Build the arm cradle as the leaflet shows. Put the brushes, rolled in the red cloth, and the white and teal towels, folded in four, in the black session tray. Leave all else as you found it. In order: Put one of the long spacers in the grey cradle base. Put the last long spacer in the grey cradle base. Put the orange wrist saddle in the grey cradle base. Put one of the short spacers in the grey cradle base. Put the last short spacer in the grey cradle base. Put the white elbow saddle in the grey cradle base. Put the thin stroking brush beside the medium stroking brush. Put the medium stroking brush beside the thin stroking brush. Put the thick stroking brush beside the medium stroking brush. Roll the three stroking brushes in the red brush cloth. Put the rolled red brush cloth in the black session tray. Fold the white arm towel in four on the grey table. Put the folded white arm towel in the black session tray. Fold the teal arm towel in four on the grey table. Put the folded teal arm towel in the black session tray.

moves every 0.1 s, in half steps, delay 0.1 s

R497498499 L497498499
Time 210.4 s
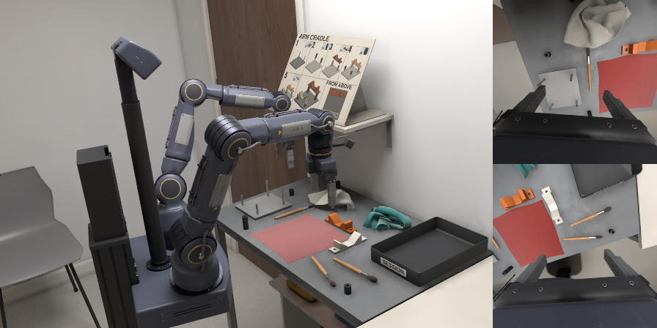C521 R538673617500600500529500404110e477605569 L516685725500600500529500404110e440607714

L495500496
L492502493500498500492
L481506485500496500500
L469510476500494500491
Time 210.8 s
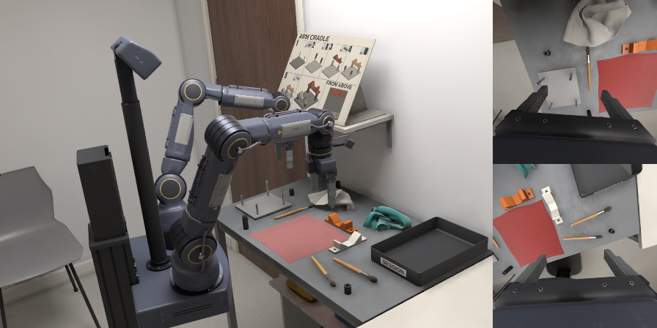C521 R538673617500600500529500404110e477605569 L514686724500600500531500405102e439607713

L455514463500492500500
L444520455500492500490
L435526451500490500500
L430530447500488500491
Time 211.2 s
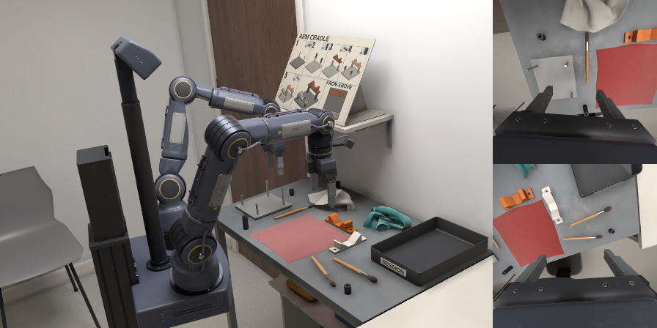C521 R538673617500600500529500404110e477605569 L503690714500600500537500407083e429603711

L430530447500488500500
L433528447499488498490
L433530447500488500500
L432530446498490501494
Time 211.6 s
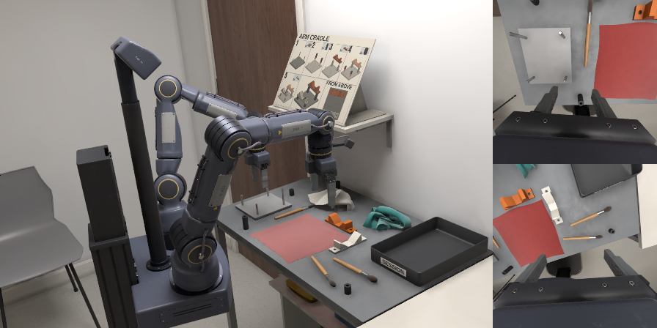C521 R538673617500600500529500404110e477605569 L488697703500600500546500411064e419601709

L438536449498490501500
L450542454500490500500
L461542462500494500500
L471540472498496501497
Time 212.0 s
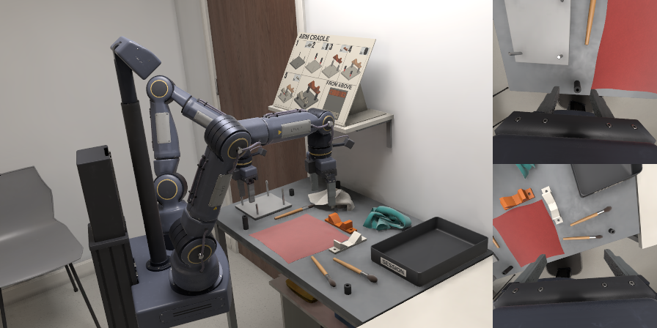C521 R538673617500600500529500404110e477605569 L477705693500600500551500414058e415601709

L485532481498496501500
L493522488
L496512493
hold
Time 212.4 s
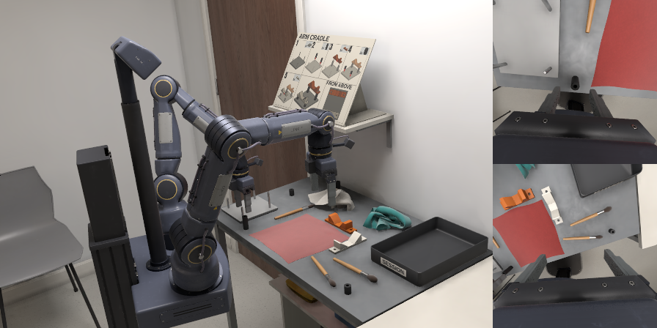C521 R538673617500600500529500404110e477605569 L474712690500600500553500415055e419601709

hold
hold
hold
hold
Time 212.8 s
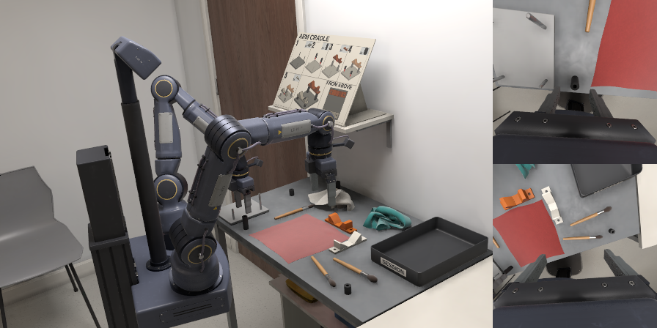C521 R538673617500600500529500404110e477605569 L474712690500600500553500415055e419601709

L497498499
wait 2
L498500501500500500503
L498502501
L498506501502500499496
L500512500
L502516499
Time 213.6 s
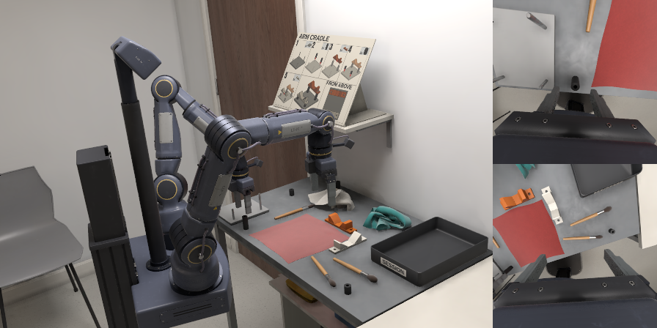C521 R538673617500600500529500404110e477605569 L474713690500600500553500415058e421601709

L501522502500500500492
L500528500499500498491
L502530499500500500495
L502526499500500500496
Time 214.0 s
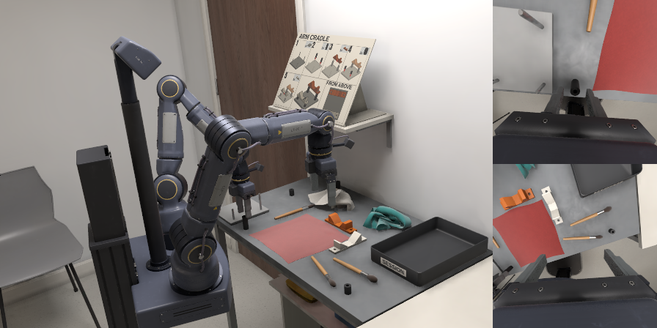C521 R538673617500600500529500404110e477605569 L475719690500600500553500415041e427602708

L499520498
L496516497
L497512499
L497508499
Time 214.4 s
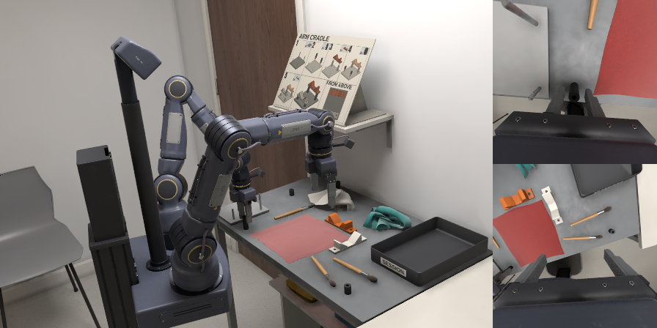C521 R538673617500600500529500404110e477605569 L475723690500600500553500415038e431602708

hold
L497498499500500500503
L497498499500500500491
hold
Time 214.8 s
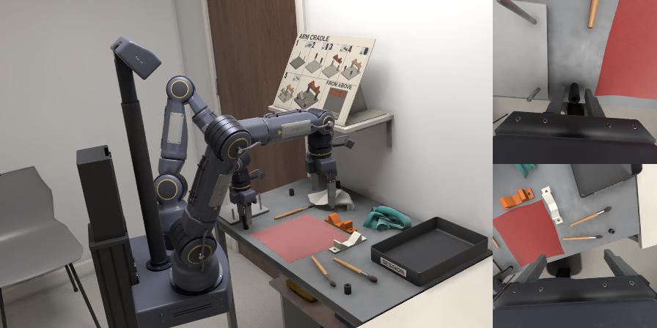C521 R538673617500600500529500404110e477605569 L475724690500600500553500415039e431602708

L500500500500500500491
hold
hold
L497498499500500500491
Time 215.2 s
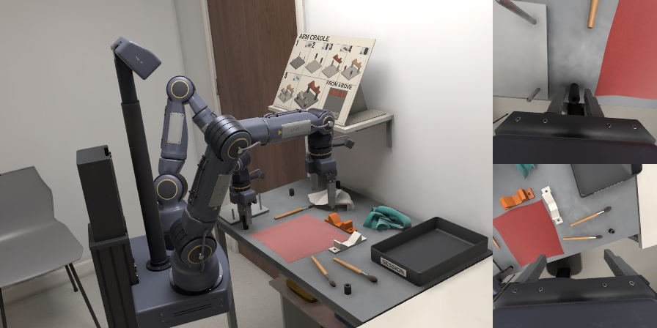C521 R538673617500600500529500404110e477605569 L475724690500600500553500415029e432603708

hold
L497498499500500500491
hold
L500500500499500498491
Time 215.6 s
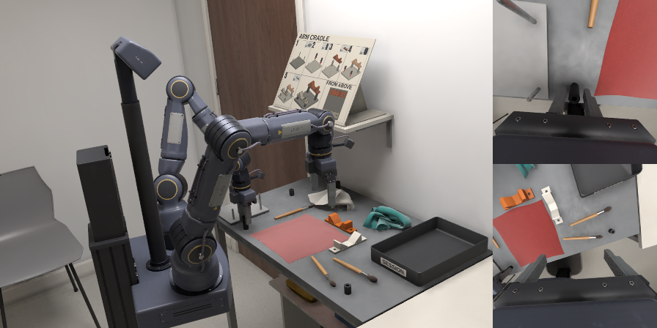C521 R538673617500600500529500404110e477605569 L475724690500600500553500415020e432603708

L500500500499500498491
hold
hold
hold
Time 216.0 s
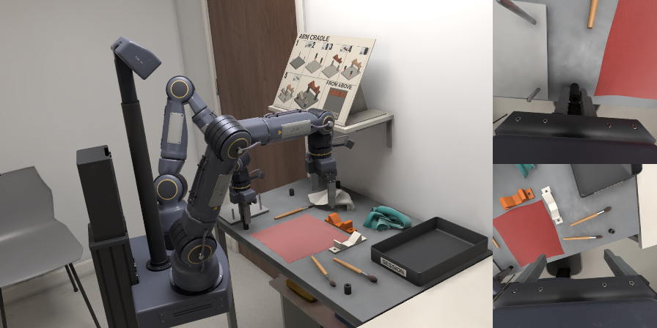C521 R538673617500600500529500404110e477605569 L475724690500600499553499415018e431603708

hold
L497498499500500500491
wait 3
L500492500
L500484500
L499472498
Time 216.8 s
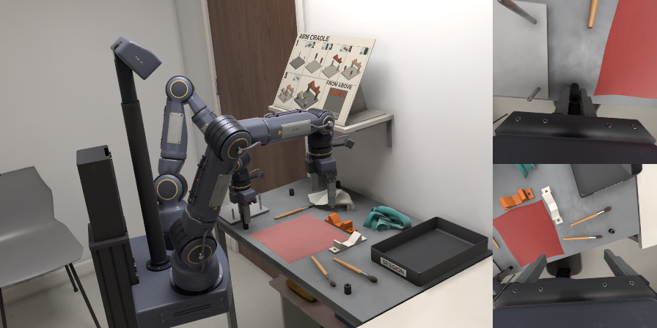C521 R538673617500600500529500404110e477605569 L475723690500600499553499415018e430602709

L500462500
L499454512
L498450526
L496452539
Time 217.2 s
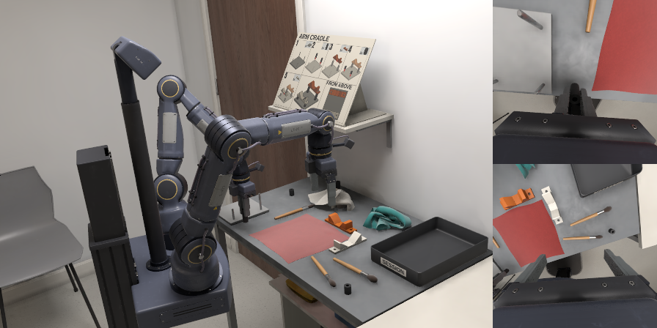C521 R538673617500600500529500404110e477605569 L475714691501600499553499415018e419601709

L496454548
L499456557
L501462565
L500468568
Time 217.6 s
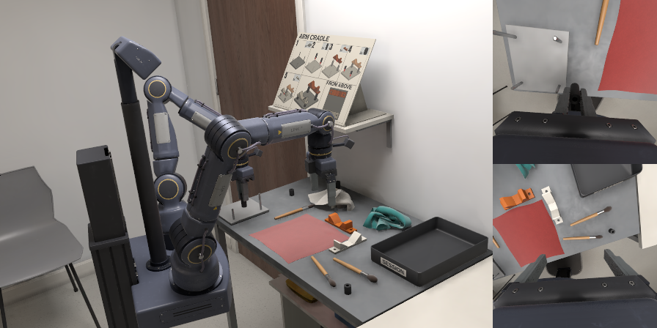C521 R538673617500600500529500404110e477605569 L475704703501600499553499415018e410601709

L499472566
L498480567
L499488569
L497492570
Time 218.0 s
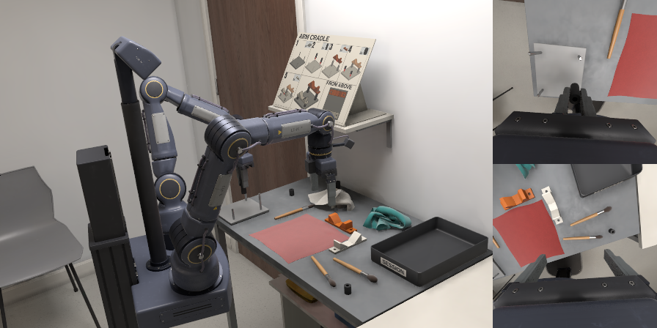C521 R538673617500600500529500404110e477605569 L475699718500600499553499415018e408601709

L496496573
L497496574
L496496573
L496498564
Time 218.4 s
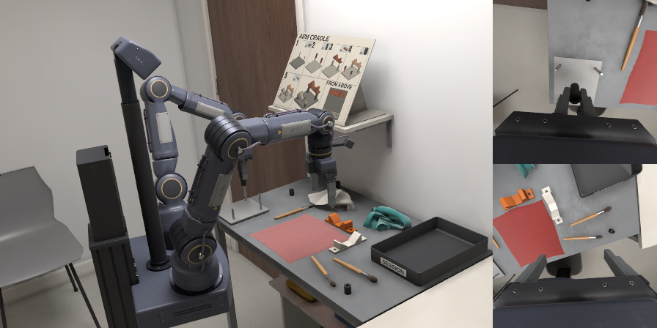C521 R538673617500600500529500404110e477605569 L475698734500600499553499415018e411601710

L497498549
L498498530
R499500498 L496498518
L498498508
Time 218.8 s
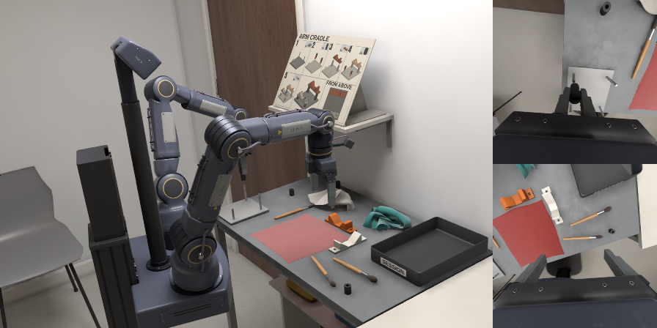C521 R538673617500600500529500404110e477605569 L475698744500600499553499415018e414602712

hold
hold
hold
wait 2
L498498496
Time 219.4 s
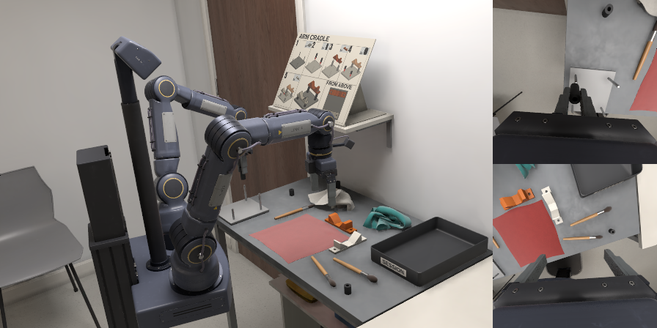C521 R538673617500600500529500404110e477605569 L474698745500600499553499415018e414602712

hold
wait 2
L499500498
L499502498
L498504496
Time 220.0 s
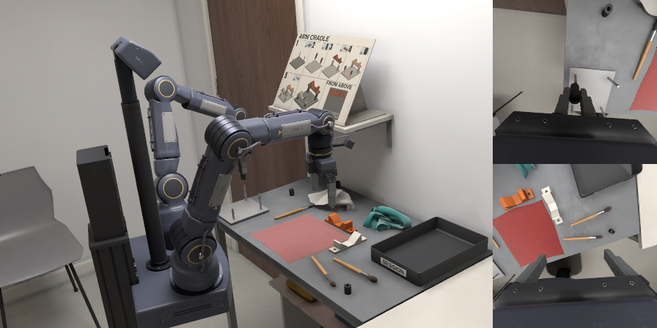C521 R538673617500600500529500404110e477605569 L474698744500600499553499415018e414602712

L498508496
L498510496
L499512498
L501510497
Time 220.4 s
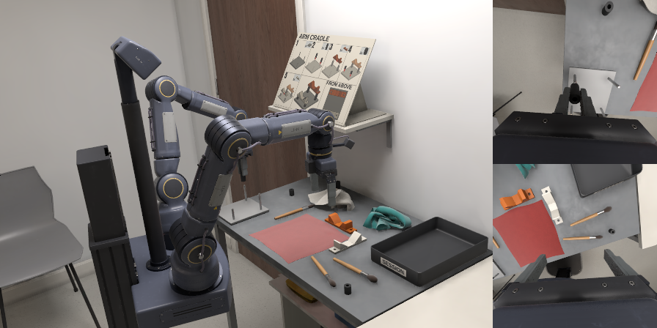C521 R538673617500600500529500404110e477605569 L474700744500600499553499415018e415602712

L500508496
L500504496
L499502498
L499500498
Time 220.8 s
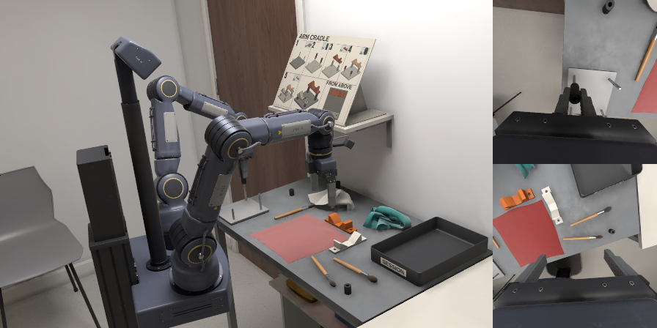C521 R538673617500600500529500404110e477605569 L475702744500600499553499415018e416602712

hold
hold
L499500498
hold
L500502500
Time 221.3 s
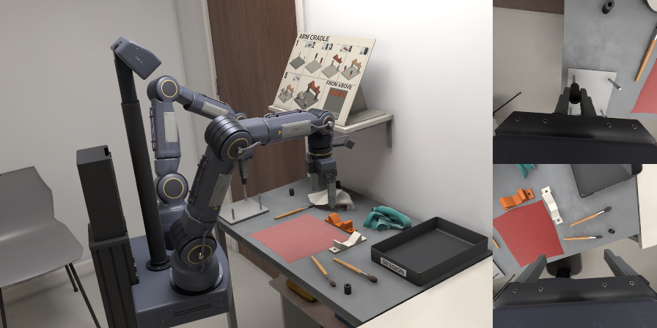C521 R538673617500600500529500404110e477605569 L475702743500600499553499415018e416602712

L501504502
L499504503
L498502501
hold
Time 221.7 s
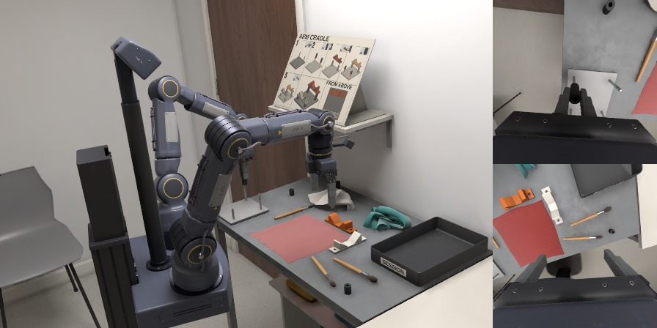C521 R538673617500600500529500404110e477605569 L475703744500600499553499415018e417602713

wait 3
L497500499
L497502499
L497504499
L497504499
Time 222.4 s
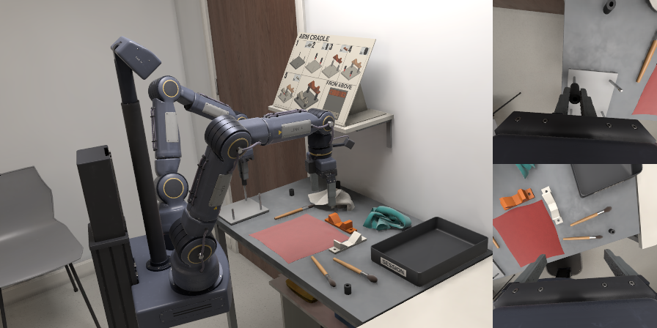C521 R538673617500600500529500404110e477605569 L475704744500600499553499415018e417602713

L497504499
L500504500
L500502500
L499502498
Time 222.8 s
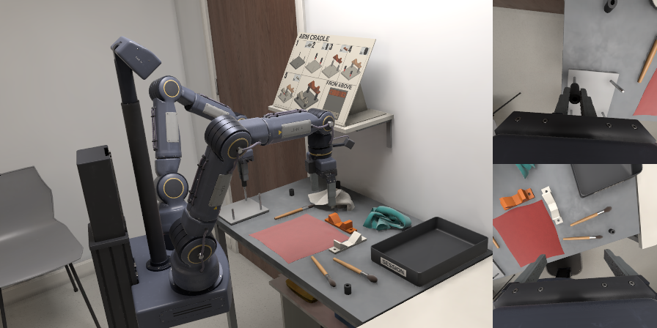C521 R538673617500600500529500404110e477605569 L475705744500600499553499415018e418603713

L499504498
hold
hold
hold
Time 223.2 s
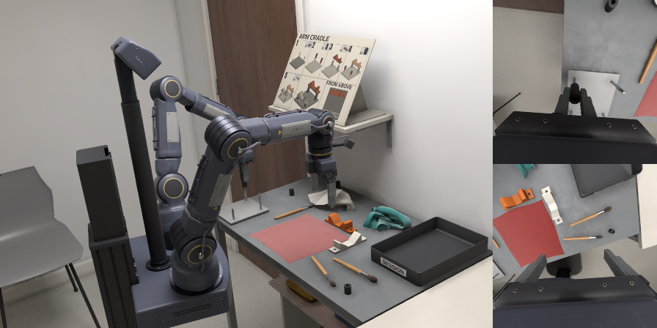C521 R538673617500600500529500404110e477605569 L475706744500600499553499415018e418603714

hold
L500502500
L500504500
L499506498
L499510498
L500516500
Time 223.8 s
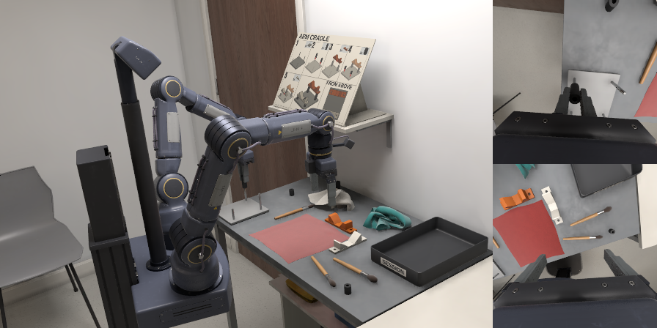C521 R538673617500600500529500404110e477605569 L475707744500600499553499415018e419603714

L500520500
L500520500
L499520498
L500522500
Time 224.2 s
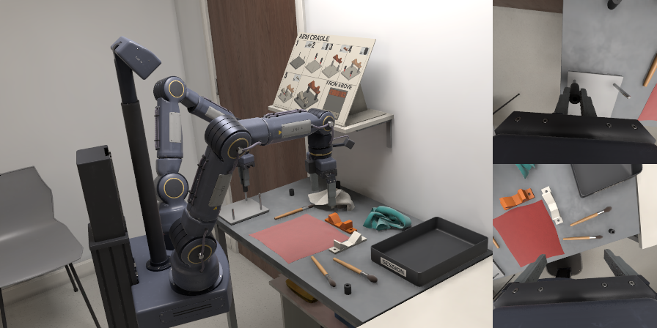C521 R538673617500600500529500404110e477605569 L475712744500600499553499415018e422604715

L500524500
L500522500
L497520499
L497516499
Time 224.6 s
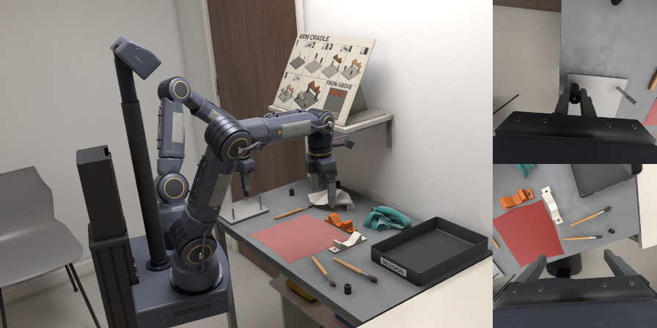C521 R538673617500600500529500404110e477605569 L475717744500600499553499415018e425605717

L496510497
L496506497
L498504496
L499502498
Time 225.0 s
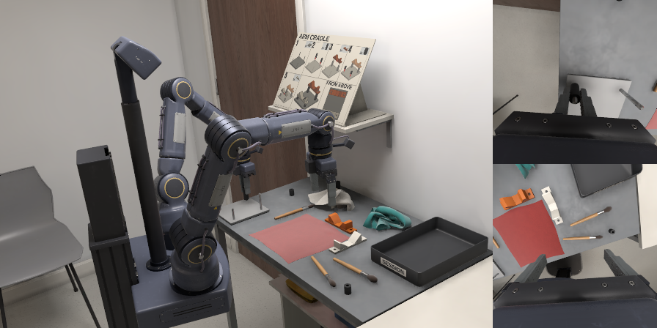C521 R538673617500600500529500404110e477605569 L475719744501600499553499415018e426605717

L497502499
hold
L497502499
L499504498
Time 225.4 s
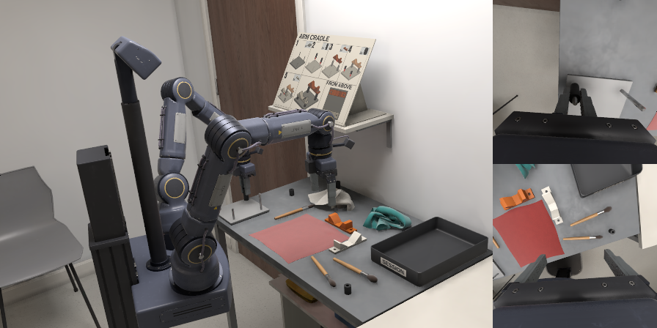C521 R538673617500600500529500404110e477605569 L475720744500600499553499415018e427605718

L499506498
L497504499
L496506497
hold
hold
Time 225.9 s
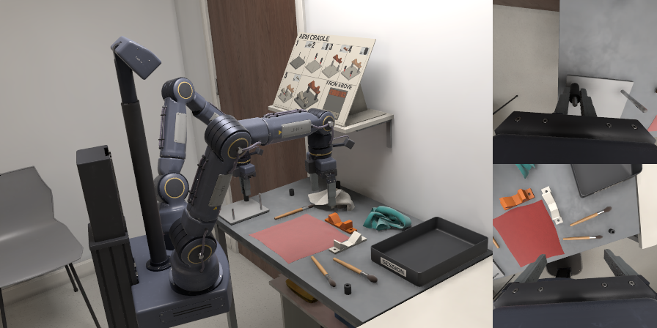C521 R538673617500600500529500404110e477605569 L475721744500600500553500415018e427606718

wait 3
L498504496
L497502495
L498498496
L498496496
L499494498
L497492499
L497492499
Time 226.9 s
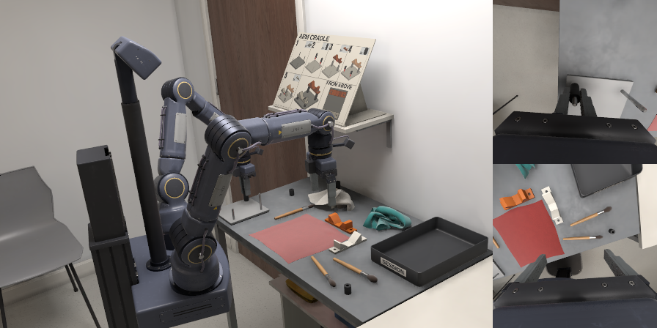C521 R538673617500600500529500404110e477605569 L475720744500600500553499415018e427605718

hold
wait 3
L497500499
L497502499
L499504498
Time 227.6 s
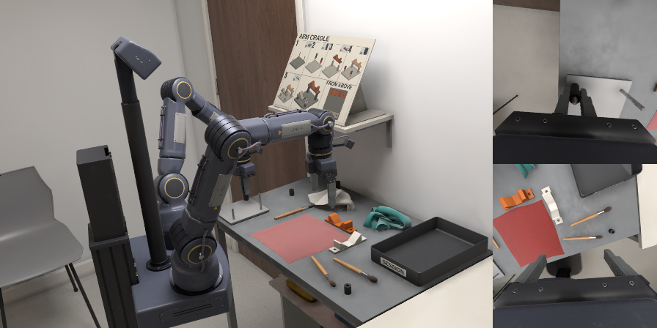C521 R538673617500600500529500404110e477605569 L475720744501600499553499415018e427605718

L499506498
L498506501
L498506501
L498510501
